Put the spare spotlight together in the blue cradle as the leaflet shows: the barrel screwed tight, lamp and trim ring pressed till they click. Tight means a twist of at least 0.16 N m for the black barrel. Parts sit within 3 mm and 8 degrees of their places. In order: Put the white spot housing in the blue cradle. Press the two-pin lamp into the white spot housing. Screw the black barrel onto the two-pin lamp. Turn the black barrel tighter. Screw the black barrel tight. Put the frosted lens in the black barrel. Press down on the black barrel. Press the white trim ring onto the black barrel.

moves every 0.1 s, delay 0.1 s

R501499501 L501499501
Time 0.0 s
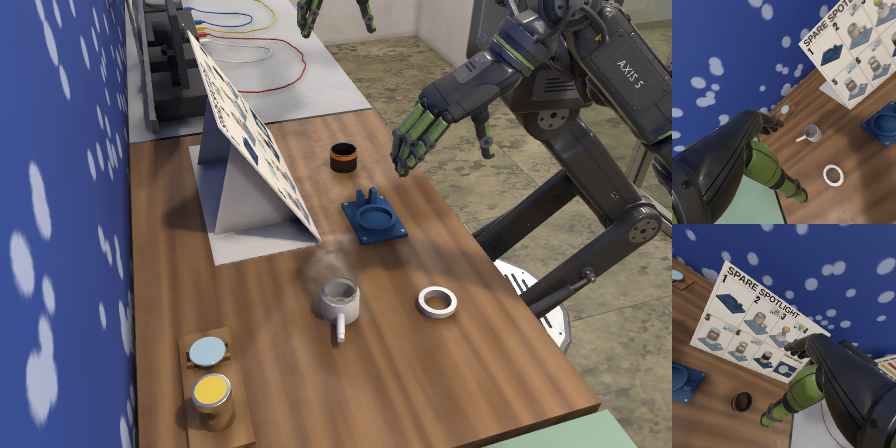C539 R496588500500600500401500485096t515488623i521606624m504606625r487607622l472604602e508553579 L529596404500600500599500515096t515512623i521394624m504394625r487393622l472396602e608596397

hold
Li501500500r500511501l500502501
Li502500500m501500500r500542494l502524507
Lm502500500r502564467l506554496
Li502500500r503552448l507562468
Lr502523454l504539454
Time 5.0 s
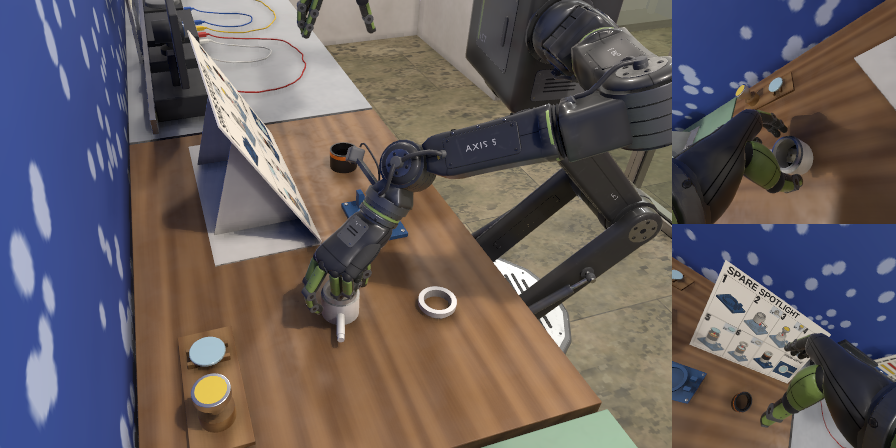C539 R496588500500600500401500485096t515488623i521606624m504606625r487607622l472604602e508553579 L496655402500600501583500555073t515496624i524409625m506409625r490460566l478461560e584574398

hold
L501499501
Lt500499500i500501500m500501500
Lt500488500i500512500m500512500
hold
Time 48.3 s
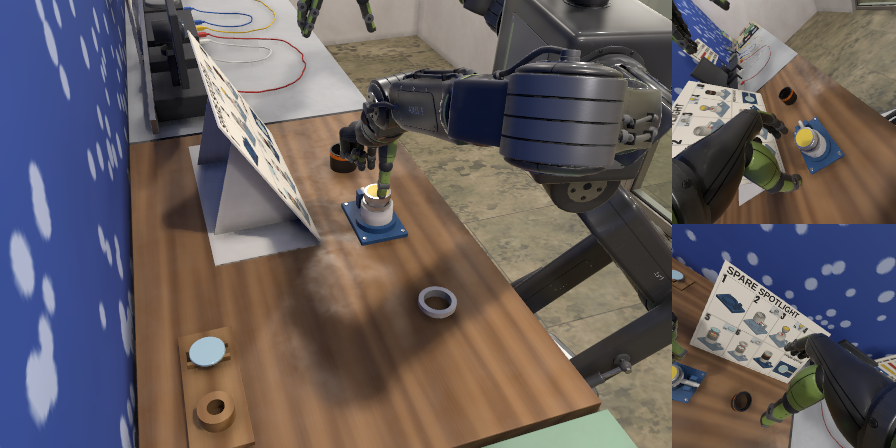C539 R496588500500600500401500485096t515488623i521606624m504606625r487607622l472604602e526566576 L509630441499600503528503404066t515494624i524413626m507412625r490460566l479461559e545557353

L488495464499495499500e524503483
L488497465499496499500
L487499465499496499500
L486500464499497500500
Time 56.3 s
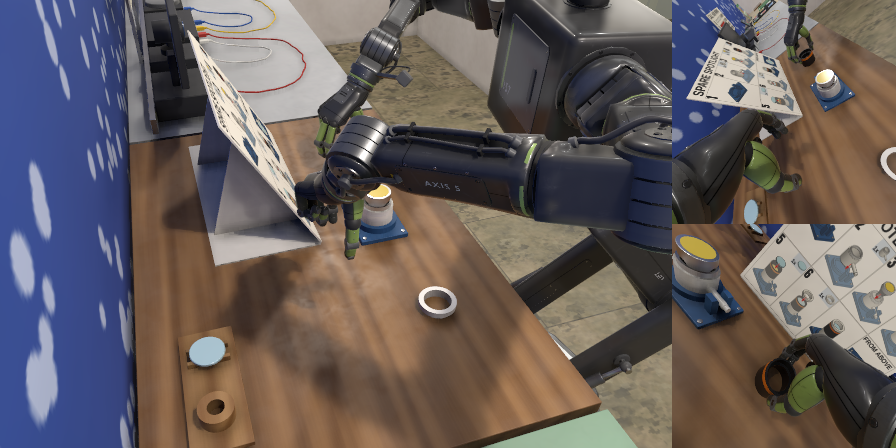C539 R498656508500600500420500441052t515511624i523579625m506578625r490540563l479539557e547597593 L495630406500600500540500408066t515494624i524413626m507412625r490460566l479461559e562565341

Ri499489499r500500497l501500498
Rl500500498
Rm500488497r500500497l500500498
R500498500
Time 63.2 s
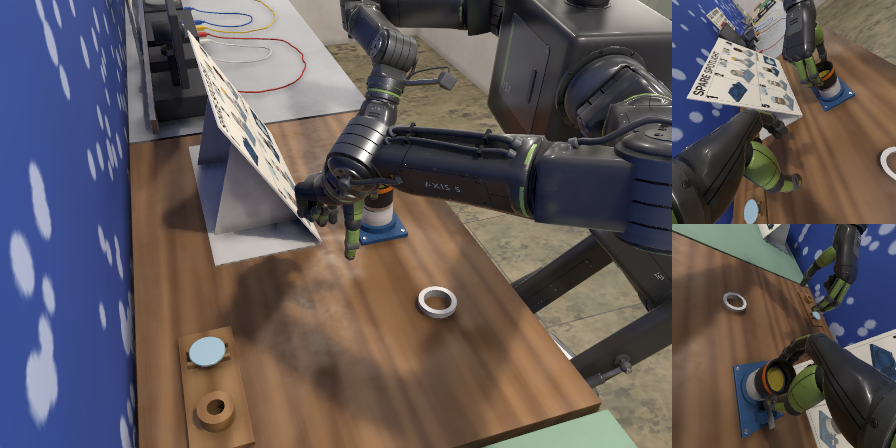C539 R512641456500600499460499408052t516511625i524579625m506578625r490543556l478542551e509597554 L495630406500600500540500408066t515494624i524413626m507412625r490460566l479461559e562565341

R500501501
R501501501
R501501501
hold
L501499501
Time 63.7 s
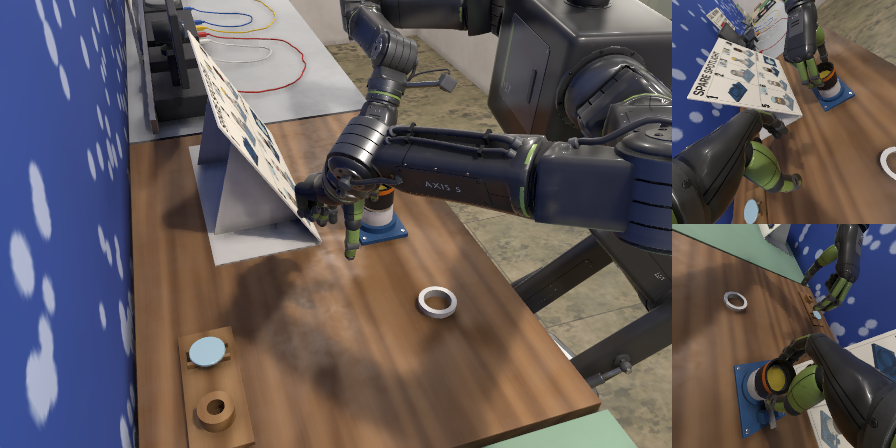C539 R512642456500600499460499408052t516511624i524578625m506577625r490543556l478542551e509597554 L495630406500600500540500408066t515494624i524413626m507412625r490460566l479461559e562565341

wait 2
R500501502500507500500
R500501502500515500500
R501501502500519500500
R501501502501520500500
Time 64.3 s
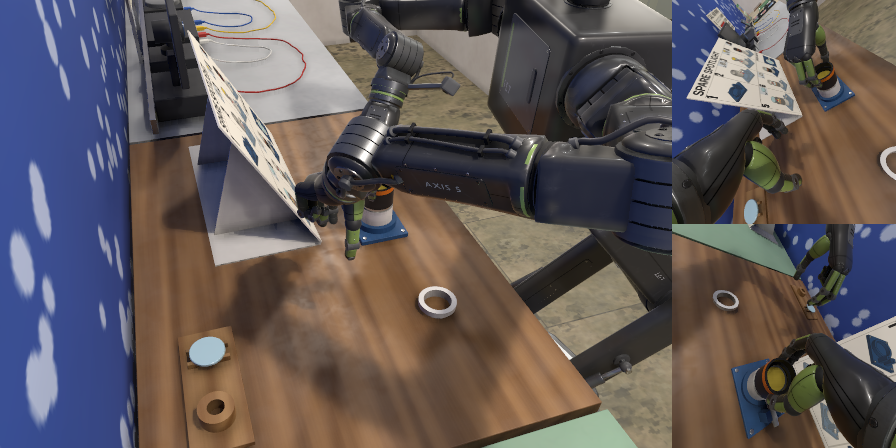C539 R512642456500600499444499417052t516511624i524579625m506577625r490543556l478542551e508599552 L495630406500600500540500408066t515494624i524413626m507412625r490460566l479461559e562565341

R501501502501520500500
R501501502500519500500
R501501502500519500500
R501501502500519500500
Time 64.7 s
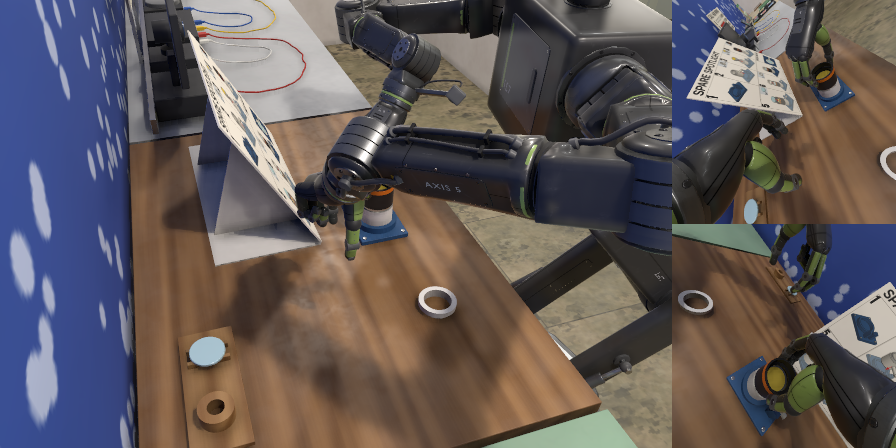C539 R512642456500600499423500436052t516511624i524579625m506577625r490543556l478542551e506600546 L495630406500600500540500408066t515494624i524413626m507412625r490460566l479461559e562565341

R501501502500520500500t500521497
R501501502500520500500
R501501501501519500500e495501477
R500501501501519500500e493489479
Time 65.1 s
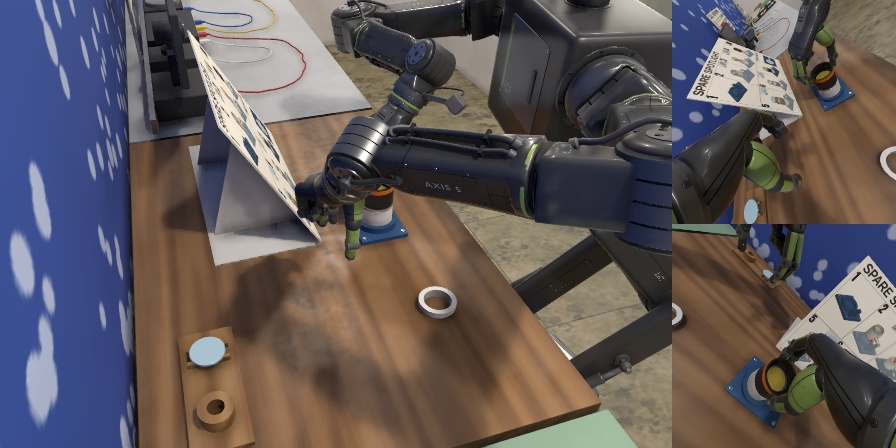C539 R512642456500600499408500460052t515511624i524578625m506577625r490543556l478542551e504601537 L495630406500600500540500408066t515494624i524413626m507412625r490460566l479461559e562565341

R501501502500520500500e493479479
R501501502500520500500e494475478
R501501502501519500500e495476478
R501501502501519500500e497475476
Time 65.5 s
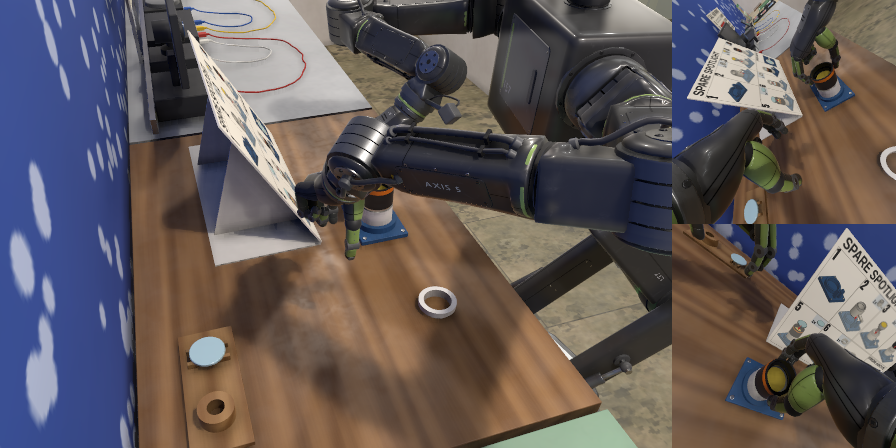C539 R512642456500600499401500487052t515511624i524578625m506577625r490543556l478542551e502591528 L495630406500600500540500408066t515494624i524413626m507412625r490460566l479461559e562565341

R501501502500520500500e499476477 Le500500500
R501501502500520500500e500477478
R501501502501519500500e501476478
R501501502501519500500e502477479
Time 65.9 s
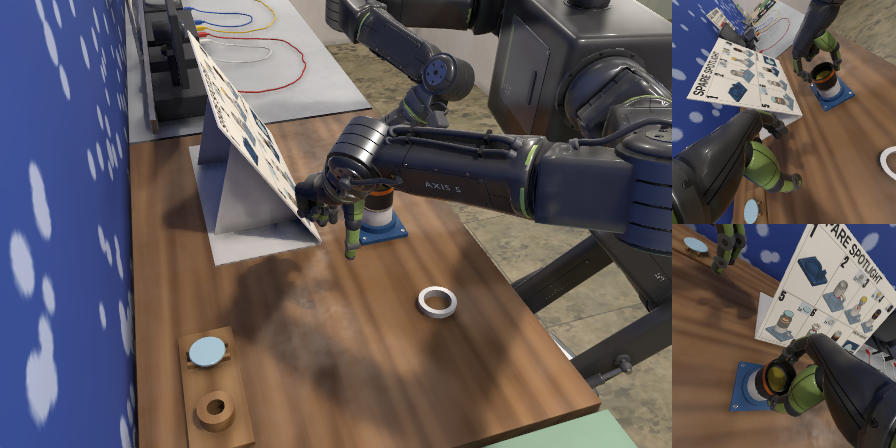C539 R512642457500600500402500519052t515511624i524578625m506577625r490543556l478542551e502581519 L495630406500600500540500408066t515494624i524413626m507412625r490460566l479461559e562565341

R501501502500520499500t503522498e504476480
R501501502500520500500e505476480
R501501502500519500500e505483482
R501501502500518500500
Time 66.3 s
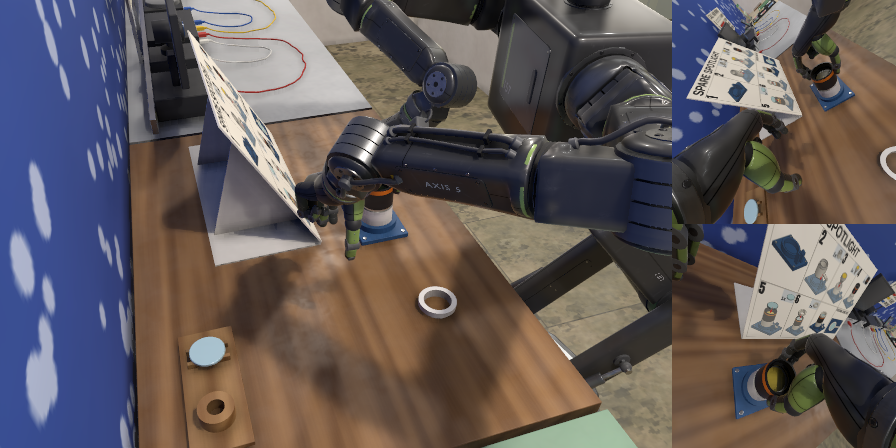C539 R512642457500600499411500546052t515510625i524578625m506577625r490543556l478542551e503572511 L495630406500600500540500408066t515494624i524413626m507412625r490460566l479461559e561565341

R501501502500511500500
R500501501500504500500
hold
hold
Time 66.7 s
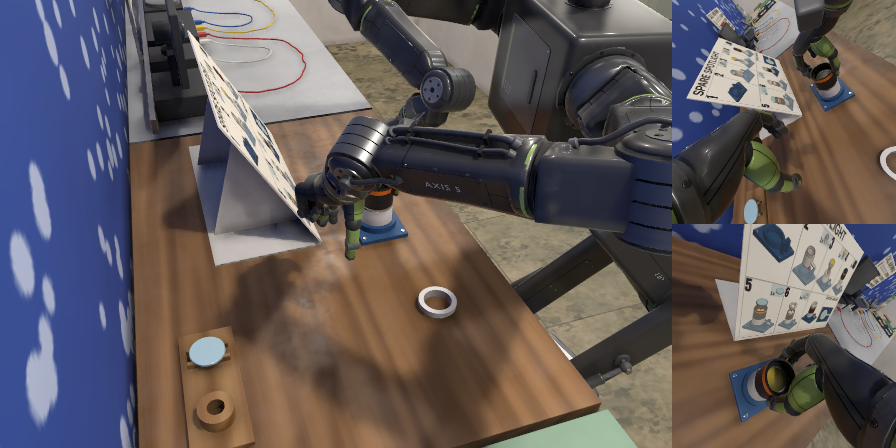C539 R512642457500600499415500552052t515510625i524577625m506577625r490543556l478542551e504572509 L495630406500600500540500408066t515494624i524413626m507412625r490460566l479461559e561565341

hold
L500499499
L500498496500499500500
L499497492499498501500
L497495487498497501500
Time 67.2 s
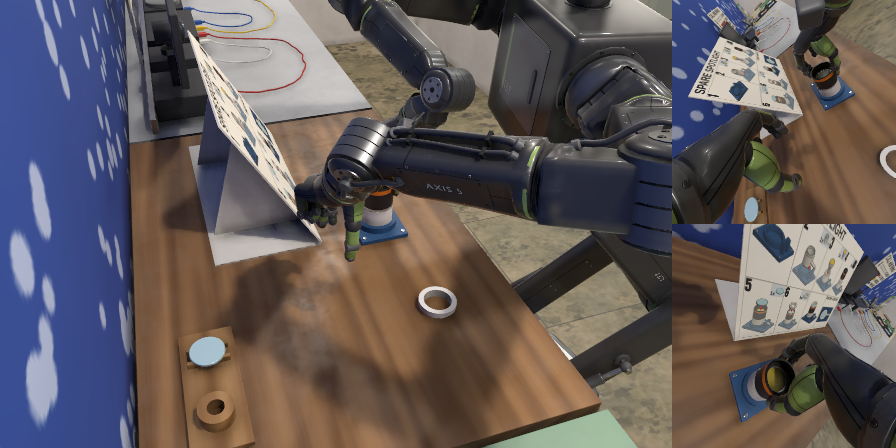C539 R512642457500600499415500552052t515510625i524577625m506577625r490543556l478542551e504572509 L494629403500600499541500409066t515494624i524413626m507412625r490460566l479461559e563565340

L496494483498495502500e510499497
L496493478498494502500e514498496
L497492474498494502500e516501495
L497492470498493502500e517502495
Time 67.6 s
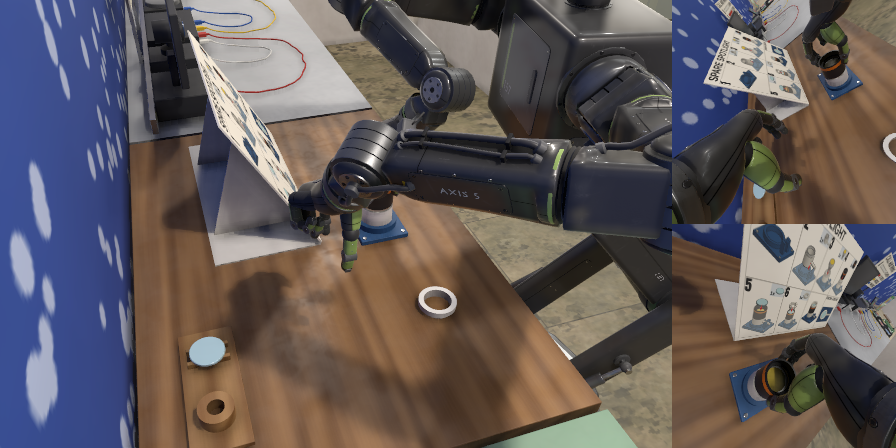C539 R512642457500600499415500552052t515510625i524577625m506577625r490543556l478542551e504572509 L492626393497600497549499413066t515494624i524413626m507412625r490460566l479461559e568565339

L497492467498492503500e518503495
L498492465498492503500e520506494
L500492463499491502500e521507494
L502493462499491502500e521508495
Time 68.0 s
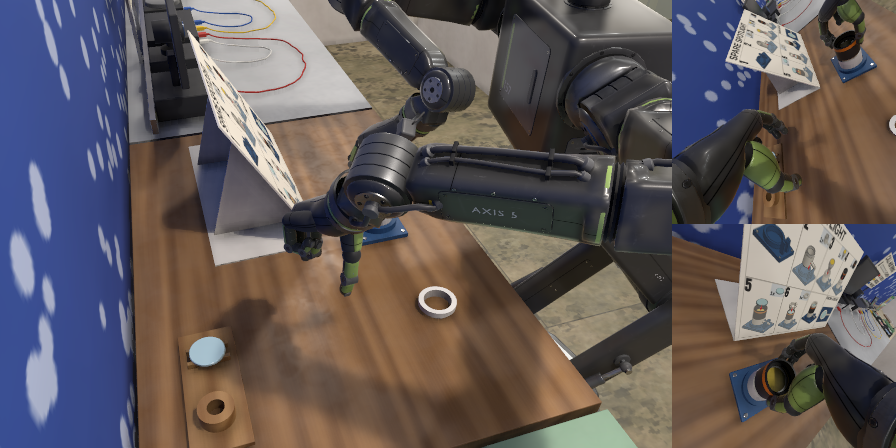C539 R512642457500600499415500552052t515510625i524577625m506577625r490543556l478542551e504572509 L491623376493600495560500420066t515494624i524413626m507412625r490460566l479461559e577568336

L503494462500491502500e521512495
L504497463501491502500e520516495
L505500464502491501500e519519495
L506502467502491501500e516521496
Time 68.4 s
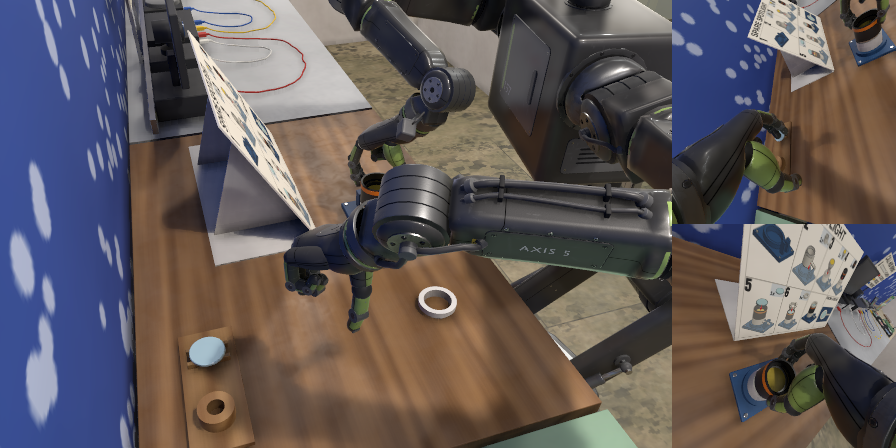C539 R512642457500600499415500552052t515510625i524577625m506577625r490543556l478542551e504572509 L493623362491600496569503428066t515494624i524413626m507412625r490460566l479461559e585574334

L505505472503492500500e513523497
L504508477504494500500e508526498
L503511481505495500500
Re500501499 L500513487505497500500e501527500
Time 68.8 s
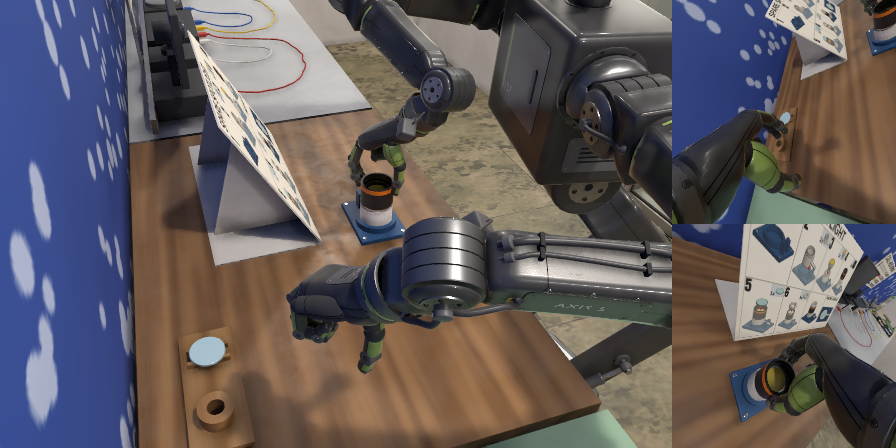C539 R512642457500600499415500552052t515510625i524577625m506577625r490543556l478542551e504572509 L494627350491600503577509436066t515494624i524413626m507412625r490460566l479461559e589586333

L497514492505498499500e496527501
L493513498505500499500e490527502
L490514504505501499500e487526503
L488513509505503499500e483523504
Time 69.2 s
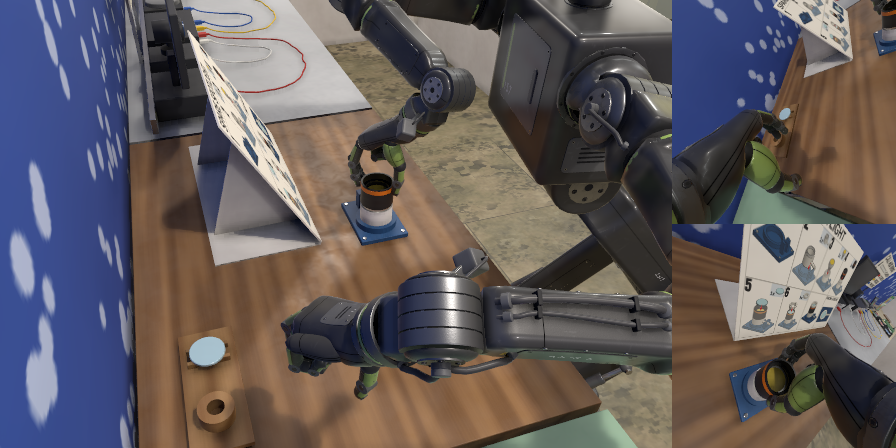C539 R512642457500600499415500552052t515510625i524577625m506577625r490543556l478542551e504572509 L492633349492599510577512437066t515494624i524413626m507412625r490460566l479461559e586597334

L485511513504504499500e479521505
L482508517503505499500e475517506
L481506520502506499500e473514507
L481502521500507499500e472509507
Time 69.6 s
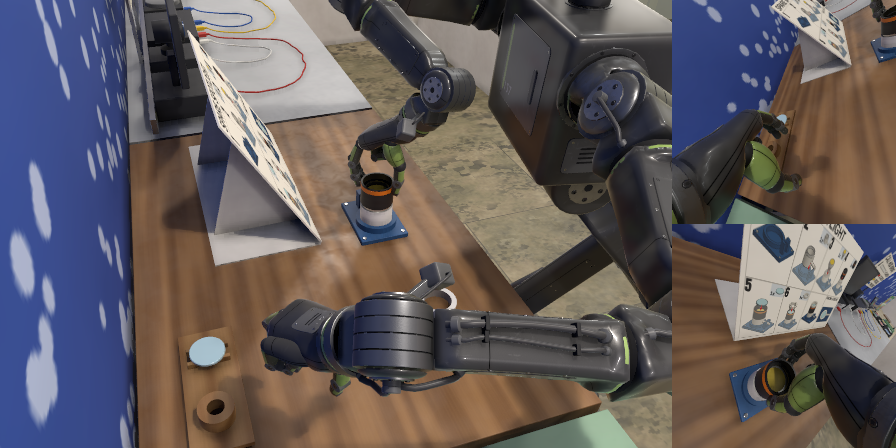C539 R512642457500600499415500552052t515510625i524577625m506577625r490543556l478542551e504572509 L483638357496599516571514431066t515494624i524413626m507412625r490460566l479461559e575605336

L481500523500508499500e471506508
L480497523499508500500e471504509
L481494523498508500500e472500509
L483492522497508500500e472497509
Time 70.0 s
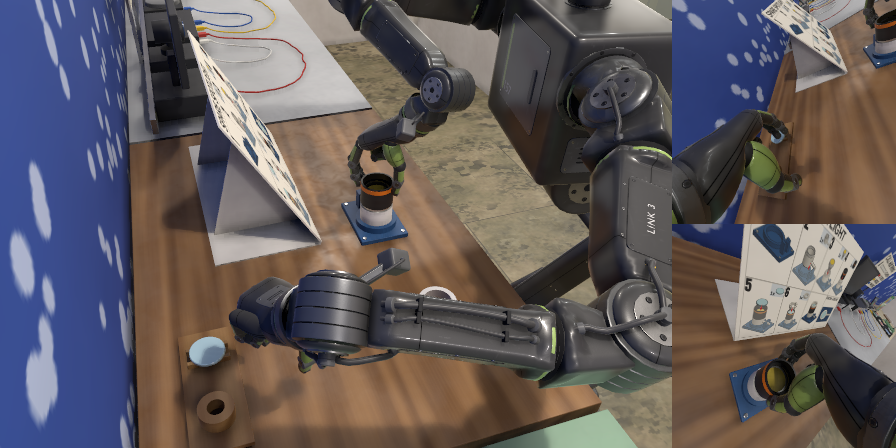C539 R512642457500600499415500552052t515510625i524577625m506577625r490543556l478542551e504572509 L475637367499599514562512423066t515494624i524413626m507412625r490460566l479461559e562607340

L484490521496507500500e475492508
L485489519495506500500e477491508
L487488517495506500500e477492509
L489489515496506500500e481491508
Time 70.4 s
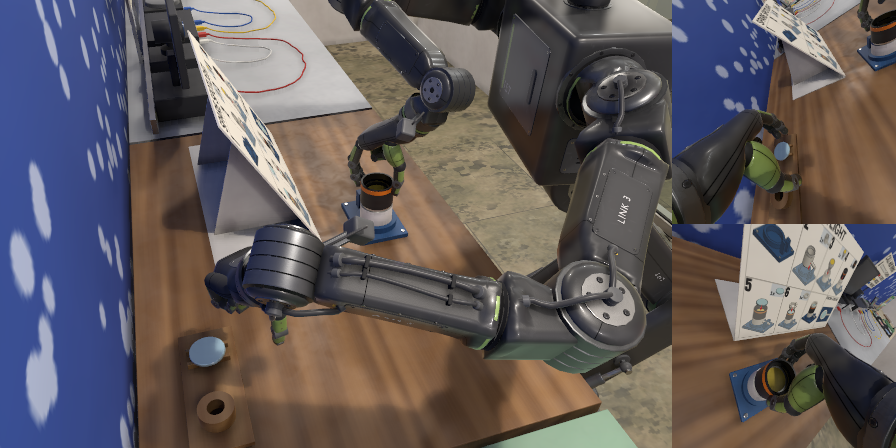C539 R512642457500600499415500552052t515510625i524577625m506577625r490543556l478542551e504572509 L469633374500600508555507417066t515494624i524413626m507412625r490460566l479461559e552603344

L490489513496505500500e484489507
L492489511496504500500e486492507
L493490509496503501500e489494506
Rt503522497i498491499 L495492507497502501500e492494504
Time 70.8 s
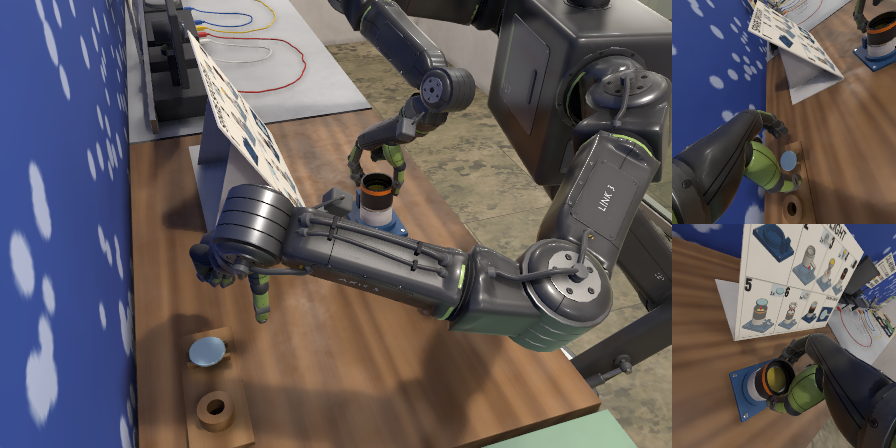C539 R512642457500600499415500552052t515510625i524577625m506577625r490543556l478542551e504572509 L464629378500600502549502413066t515494624i524413626m507412625r490460566l479461559e545599347

L497494505498502500500e494494503
L499496504
L500497502499501500500
hold
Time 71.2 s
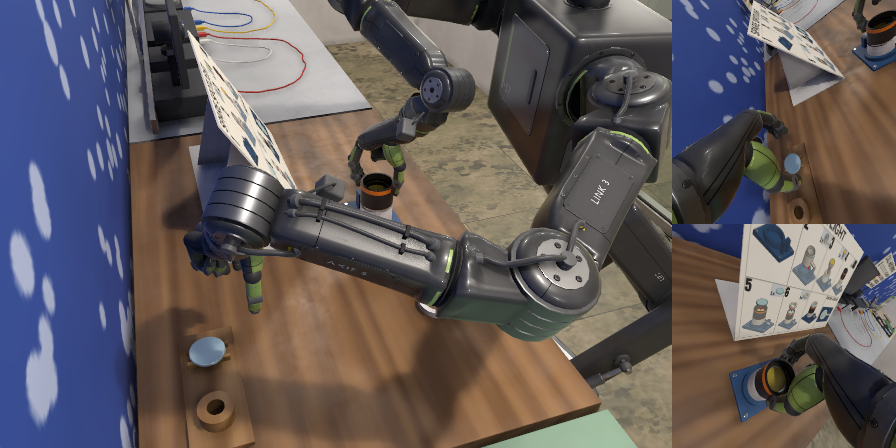C539 R512642457500600499415500552052t516510625i523578625m506577625r490543556l478542551e504572509 L464628379501600500548500412066t515494624i524413626m507412625r490460566l479461559e544598348

hold
R501501501500501500500
R501501502500508500500e499508497
R501501502500515500500e498520494
R501501502501517500500
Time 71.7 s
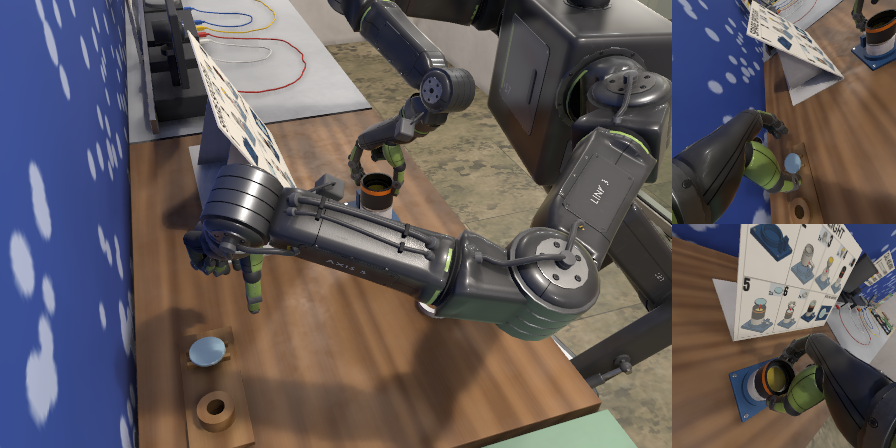C539 R512642457500600499421500561052t516510625i523578625m506576625r490543556l478542551e503575508 L464628379500600500548500412066t515494624i524413626m507412625r490460566l479461559e544598348

R500501502501518500500
R500501502500518500500
R501502502500518500500t501522497i499492499
R501502502500518500500
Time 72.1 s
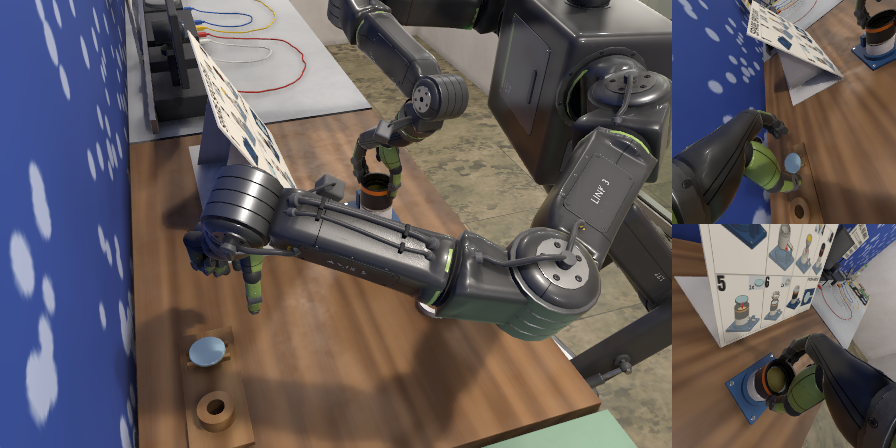C539 R512642457500600500437500577052t516510625i523577625m506576625r490543556l478542551e503579506 L464628379500600500548500412066t515494624i524413626m507412625r490460566l479461559e544598348

R501501501500518500500e501502494
R501501502500519500500
R501502502500519500500e502500493
R501502502500518500500
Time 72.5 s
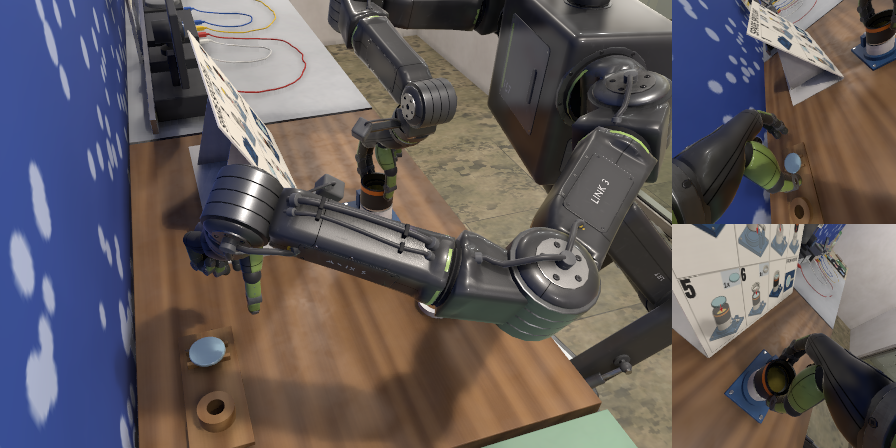C539 R513642457500600500463500593052t516510624i523577625m506576625r490543556l478542551e504579504 L464628379500600500548500412066t515494624i524413626m507412625r490460566l479461559e544598348

R501501502500518500500
R501501502500518500500
R501502501500518500500
R501502501500518500500e500503498
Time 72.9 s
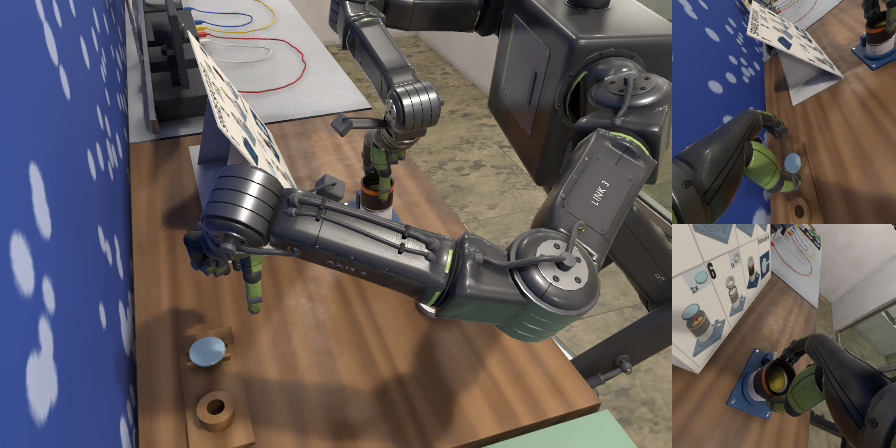C539 R513642457500600500489500599052t515510624i523577625m506576625r490543556l478542551e504580503 L464628379500600500548500412066t515494624i524413626m507412625r490460566l479461559e543598348

R501502501500518500500
R500502501500518500500
R500502502500518500500
R501502502500519500500
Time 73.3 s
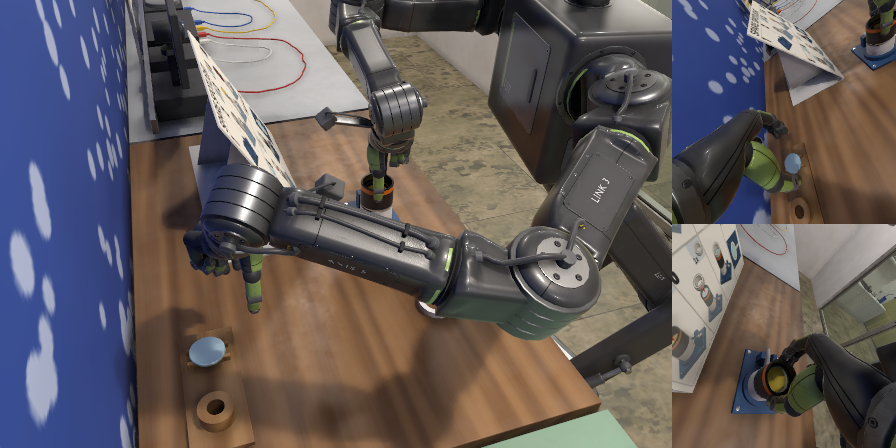C539 R513642457500600500512500599052t515510624i523577625m506576625r490543556l478542551e504581503 L464628379500600500548500412066t515494624i524413626m507412625r490460566l479461559e544597348

R501502502500519499500
R501502502500518499500
R501502502500518500500
R501502502500518500500
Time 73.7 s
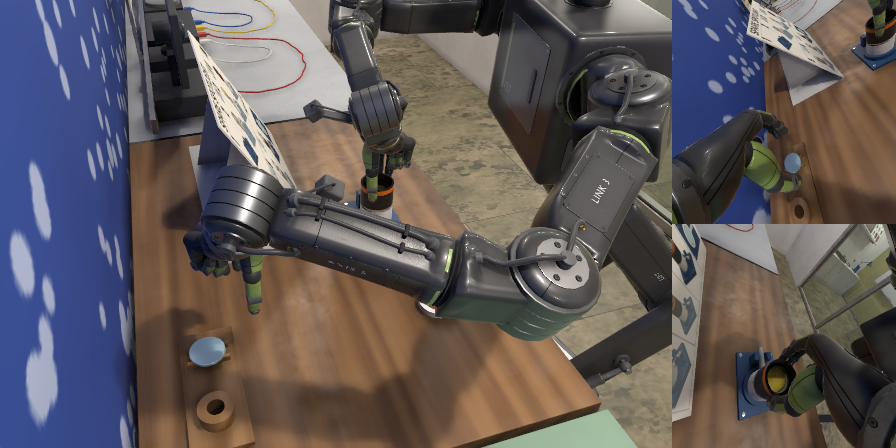C539 R513642457500600500541500591052t515510624i523577625m506576625r490543556l478542551e503583505 L464628379500600500548500412066t515494624i524413626m507412625r490460566l479461559e544597348

R501502502500518500500
R501502502500519500500
R501502502500517500500
R500502502500511500500
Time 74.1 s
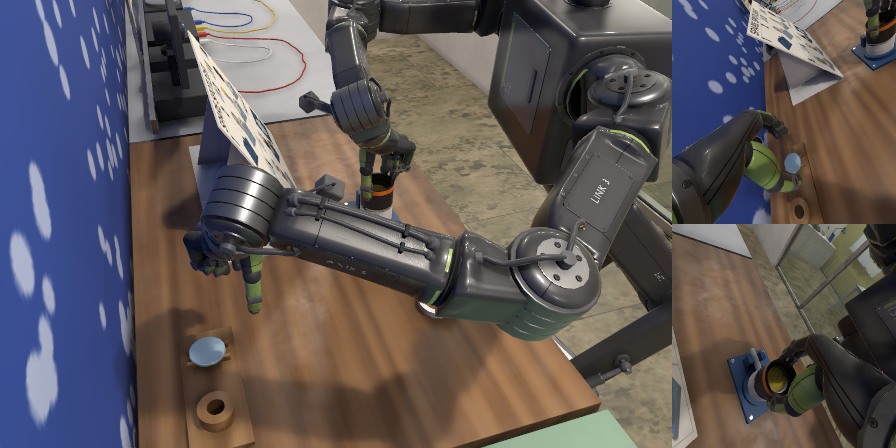C539 R513642457500600500563500577052t515510624i523577625m506576625r490543556l478542551e503584508 L464628379500600500548500412066t515494624i524413626m507412625r490460566l479461559e544597348

hold
hold
R501502503500508500500e500494502
R501502503500515500500e500490506
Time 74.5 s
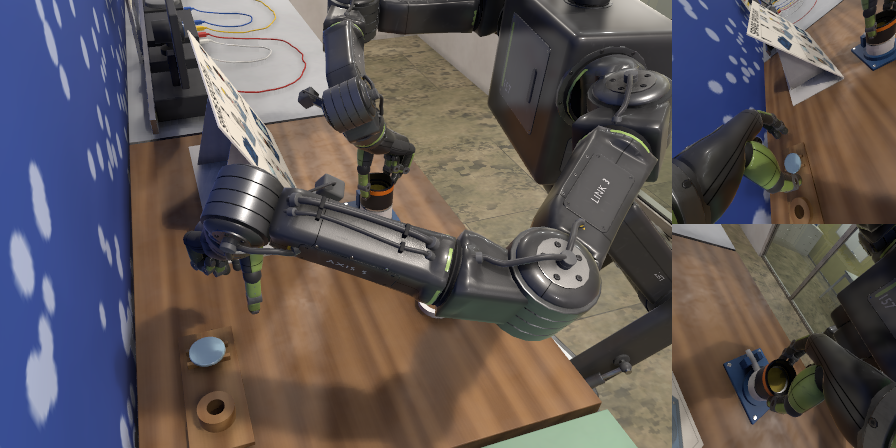C539 R513642457500600500567500574052t515510624i523577625m506576625r490543556l478542551e502583509 L464628379500600500548500412066t515494624i524413626m507412625r490460566l479461559e544598348

R501502503500518500500 Le501500500
R501502502500519499500
R501502502500519499500
R500502502500518500500
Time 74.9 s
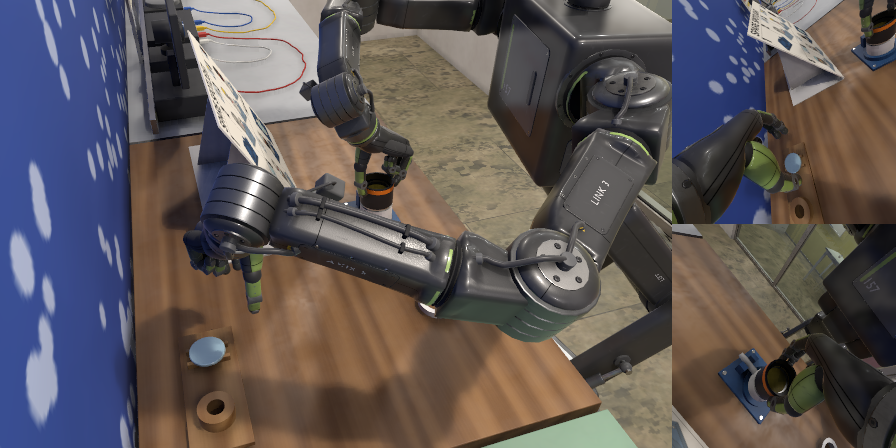C539 R513642457500600500584500554052t514509624i523577625m506576625r490543556l478542551e502581513 L464628379500600500548500412066t515494624i524413626m507412625r490460566l479461559e544598348

R501502502500518500500
R501502502500519500500
R501502502500519499500
R501502502500519499500e499509515
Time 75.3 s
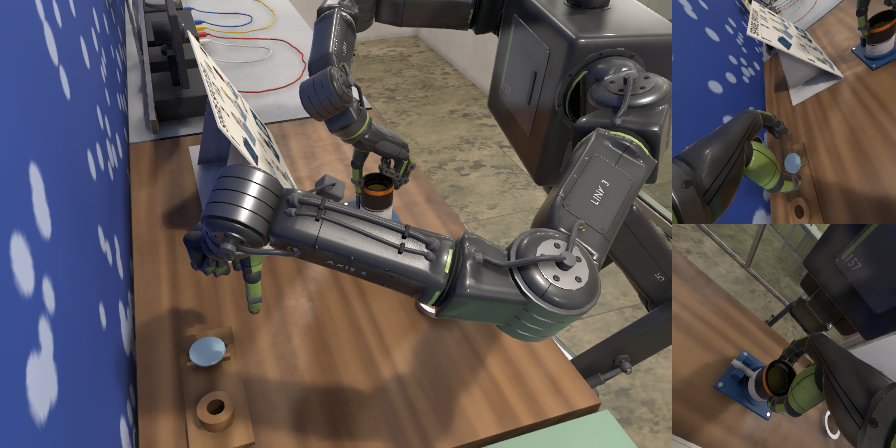C539 R513642456500600500597500526052t514510624i523577625m506576625r490543556l478542551e502582519 L464628379500600500548500412066t515494624i524413626m507412625r490460566l479461559e544598348

R501502502500519500500
R501502502500518500500
R501501502500518500500
R501502502500519500500t504523497i500493499
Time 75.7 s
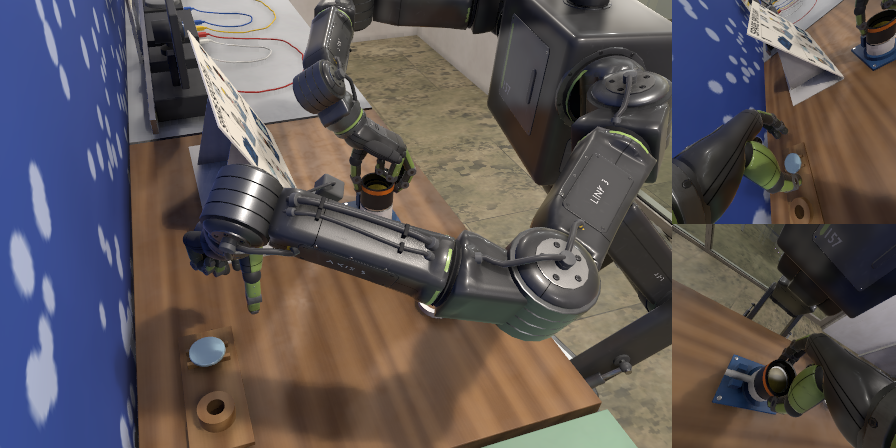C539 R513642456500600500600500502052t514510624i523577625m506576625r490543556l478542551e501583525 L464628379500600500548500412066t515494624i524413626m507412625r490460566l479461559e544597348

R501502502500519500500
R501502502500518499500
R501502502500518499500
R501502502500519500500
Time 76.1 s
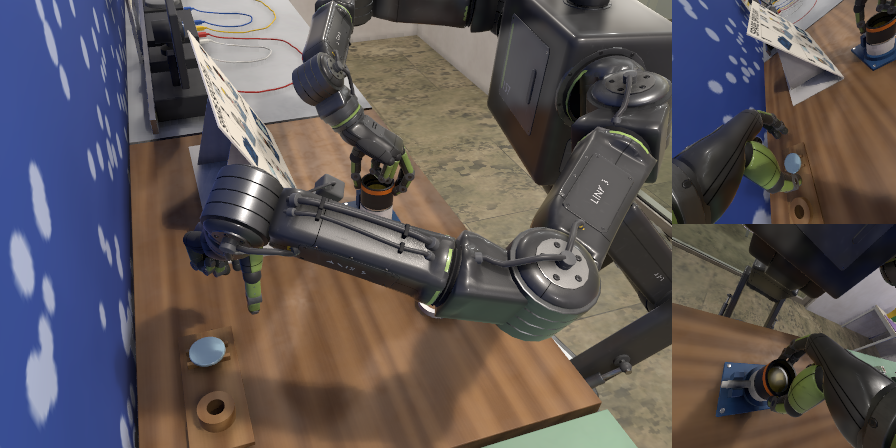C539 R513642456500600500597500475052t514510624i524577625m506576625r490543556l478542551e502583532 L464628379500600500548500412066t515494624i524413626m507412625r490460566l479461559e544598348

R501502502500519500500
R501502502500518500500
R501502502500518500500t505522498i499492499
R501502502500519500500
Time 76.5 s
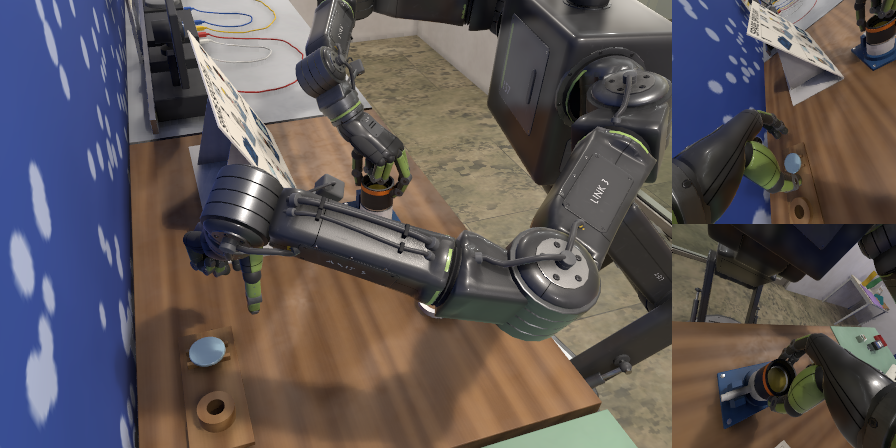C539 R513642456500600500586500450052t514510624i524577625m506576625r490543556l478542551e503582538 L464628379500600500548500412066t515494624i524413626m507412625r490460566l479461559e544598348

R501501502500519500500t505523497
R501501502500518499500
R501502502500518499500
R501502502500519500500
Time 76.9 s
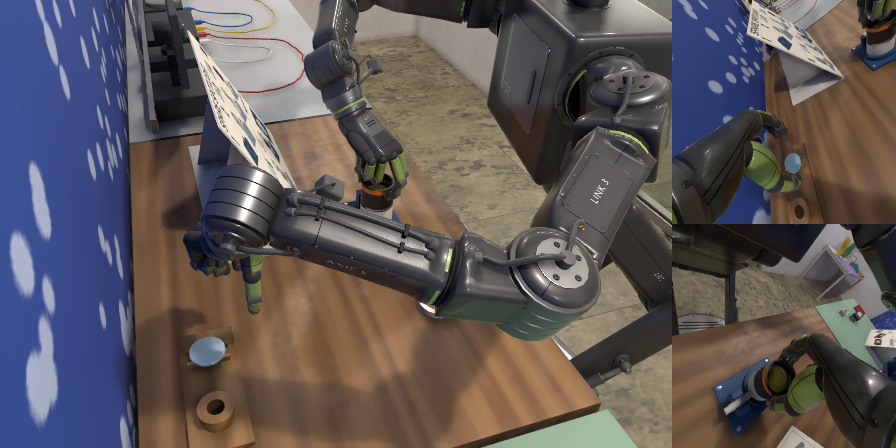C539 R513642456500600500570500428052t516510624i524577625m506576625r490543556l478542551e505580544 L464628379500600500548500412066t515494624i524413626m507412625r490460566l479461559e544598348

R502502502500518500500
R502501502500517500500
R502501502500511500500
hold
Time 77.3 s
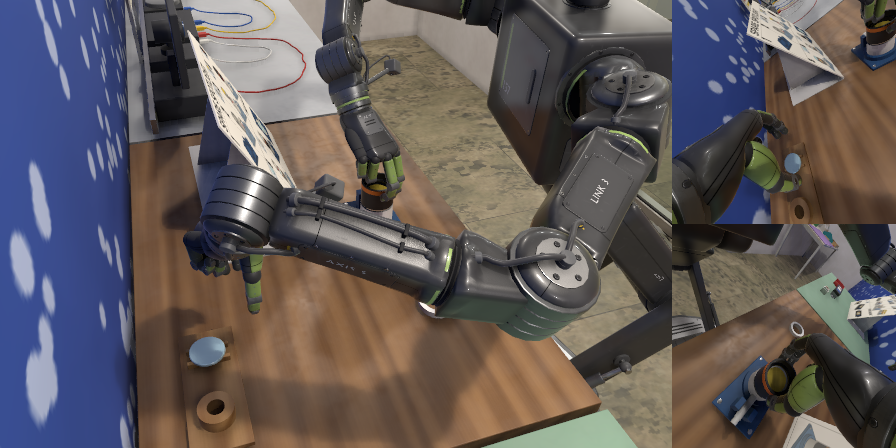C539 R513642456500600500548500412052t516510624i524578625m506576625r490543556l478542551e506576548 L464628379500600500548500412066t515494624i524413626m507412625r490460566l479461559e544598348

hold
Rt502517498i499493499m500492498
Rt501506500i500498500m500497500
Rt500499500i500501500m500501500
Rt500497500i500503500m500503500
Rt500495500i500505500m500505500
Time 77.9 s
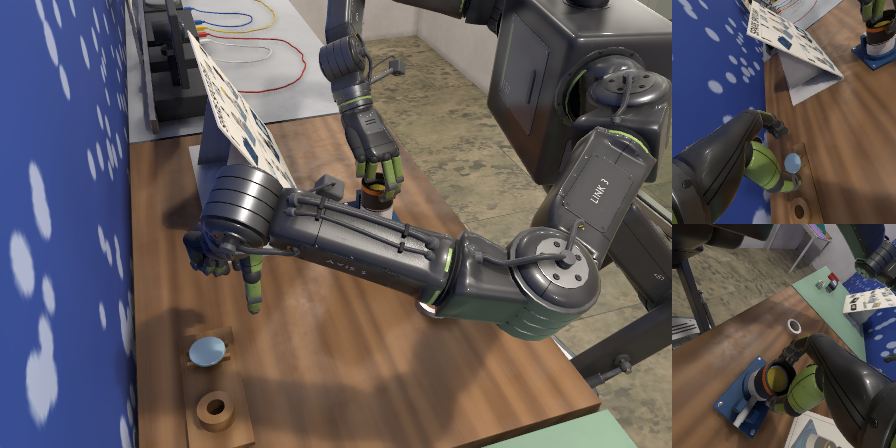C539 R513643456500600500548500412057t516508624i524580625m506579625r490543556l478542551e506576548 L464628379500600500548500412066t515494624i524413626m507412625r490460566l479461559e544598348

Rt500489500i500513500m500515500r500498504l500498504
Rt500494500i500511500l500499503
Rt499498500m500508500r500498507l501498506
R501499501499499500500r500500504
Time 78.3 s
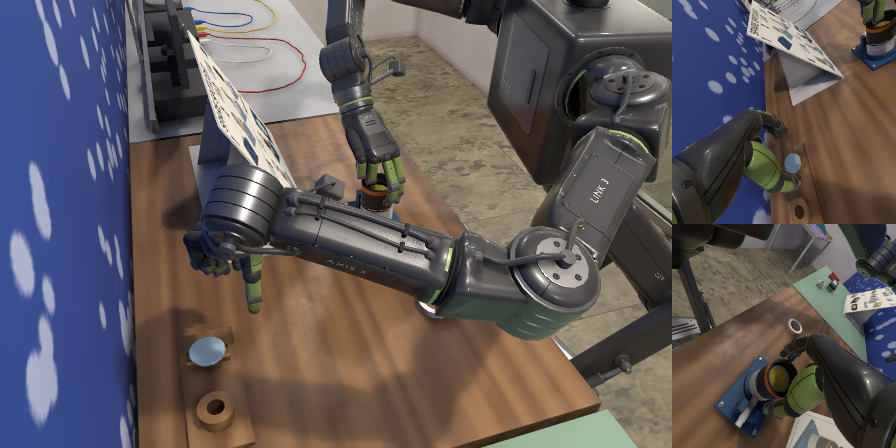C539 R513643456500600500548500412075t515501624i524591625m506592625r490541561l479540556e506576548 L464628379500600500548500412066t515494624i524413626m507412625r490460566l479461559e544598348

R500500502499492500500r500500504l501499504
R500501504500485500500r500500502l500500502
R500500503500478500500r500500502l500500502
R500500502500473500500
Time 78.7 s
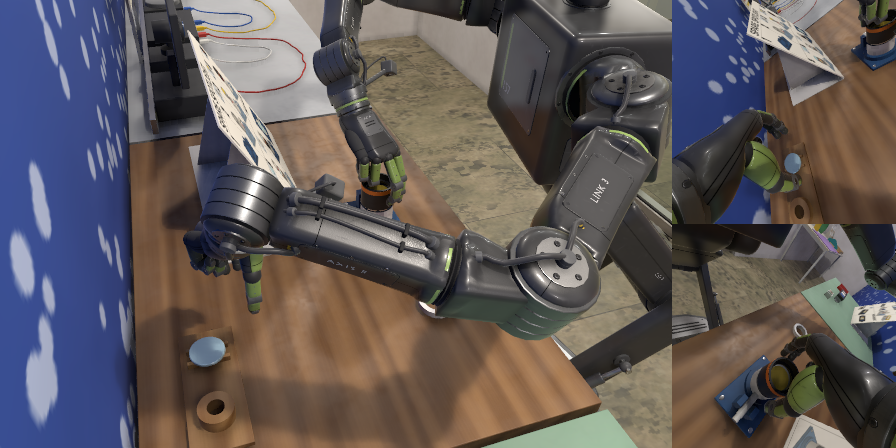C539 R513643457500600499569499428074t515502624i524591625m506592625r490541565l479539559e505580546 L464628379500600500548500412066t515494624i524413626m507412625r490460566l479461559e544598348

R501499500500470500500r500499501
R501499500500470501500r500499501
R501499501500471501500
R501499502500471500500
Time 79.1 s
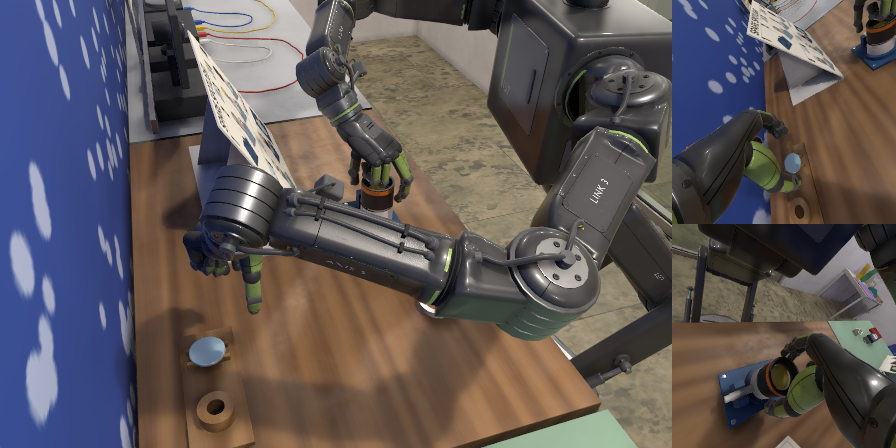C539 R513643457500600499594500465074t515502624i524591625m506592625r490540566l479539559e503584536 L464628379500600500548500412066t515494624i524413626m507412625r490460566l479461559e544598348

R501499501500470500500
R501499501500470500500
R501499501501471501500
R501499501501471501500
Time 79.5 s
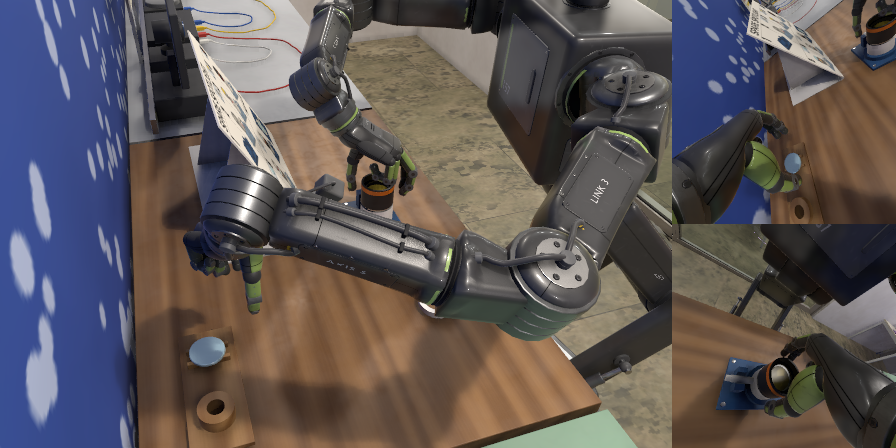C539 R513643457500600500600500509074t515502624i524591625m506592625r490540566l479539559e501585524 L464628379500600500548500412066t515494624i524413626m507412625r490460566l479461559e544597348

R501500501500470500500
R501500501500471500500
R501499501500471501500
R501499501500471501500
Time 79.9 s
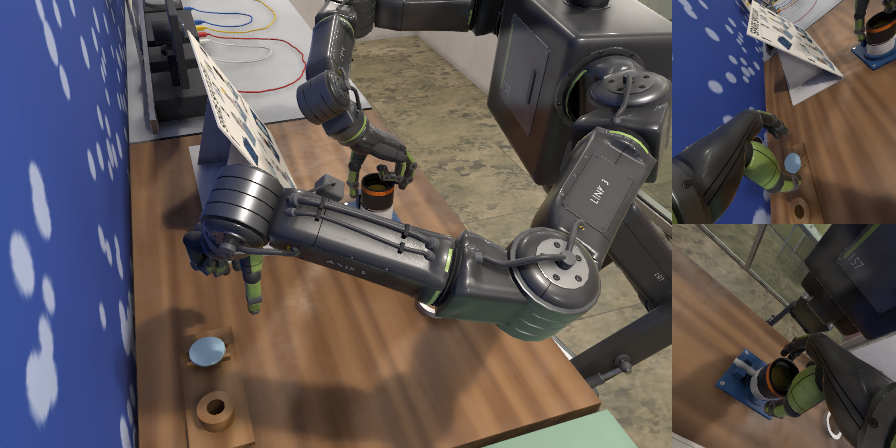C539 R513643457500600499589500546074t515502624i524591625m506592625r490540566l479539559e502584514 L464628379500600500548500412066t515494624i524413626m507412625r490460566l479461559e544597348

R501499501500471500500
R500499501500470500500
R500499501500470501500
R501499501500471501500
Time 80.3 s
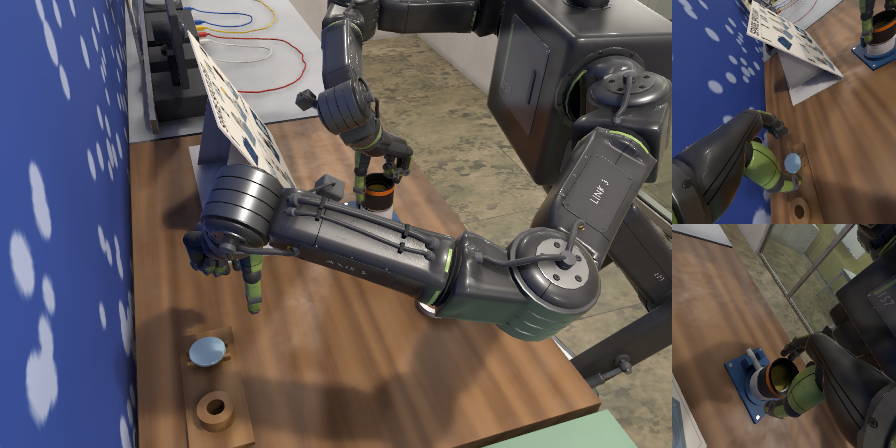C539 R513643457500600499555500584074t515502624i524591625m506592625r490540566l479539559e503583507 L464628379500600500548500412066t515494624i524413626m507412625r490460566l479461559e544597348

R501499501500471500500
R501500501500471500500
R501500501500471501500
R502499501500470501500
